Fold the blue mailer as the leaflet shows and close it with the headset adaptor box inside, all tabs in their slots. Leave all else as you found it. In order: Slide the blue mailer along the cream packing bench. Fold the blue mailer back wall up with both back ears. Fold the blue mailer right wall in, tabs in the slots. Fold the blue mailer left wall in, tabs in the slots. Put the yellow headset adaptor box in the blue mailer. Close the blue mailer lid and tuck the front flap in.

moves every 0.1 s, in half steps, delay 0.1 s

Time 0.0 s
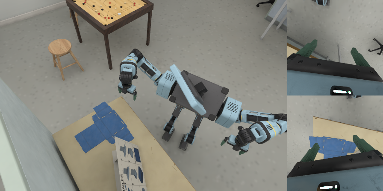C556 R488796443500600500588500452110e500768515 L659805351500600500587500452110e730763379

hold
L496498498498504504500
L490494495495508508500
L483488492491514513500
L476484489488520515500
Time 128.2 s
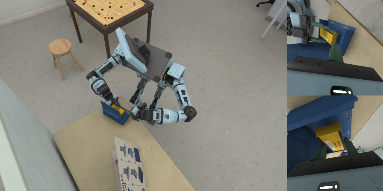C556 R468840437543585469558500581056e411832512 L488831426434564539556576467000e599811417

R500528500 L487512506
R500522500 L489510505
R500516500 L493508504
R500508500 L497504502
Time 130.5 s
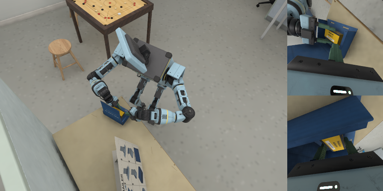C556 R468848437543585469558500581056e411837514 L485833427434564539556576467000e597812416

R500500500500500500512
hold
hold
R500498500500500500508
R500496500
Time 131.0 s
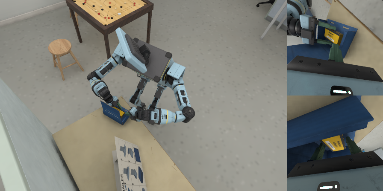C556 R468848437543585469558500581068e411837514 L485833427434564539556576467000e597812416

R500482500
R498460501
R495442503
R489432505
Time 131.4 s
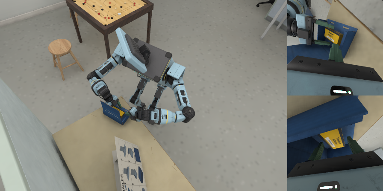C556 R468844437543585469558500581076e411835513 L485833427434564539556576467000e597812416

R489442505
R492468503500500500503
R498492501
R500500500500500500495
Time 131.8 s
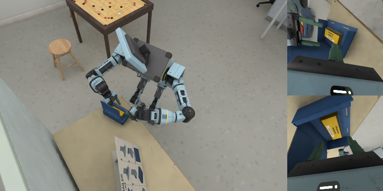C556 R466832438543585469558500581079e410829511 L485833427434564539556576467000e597812416

hold
hold
hold
hold
R497498502506506494500
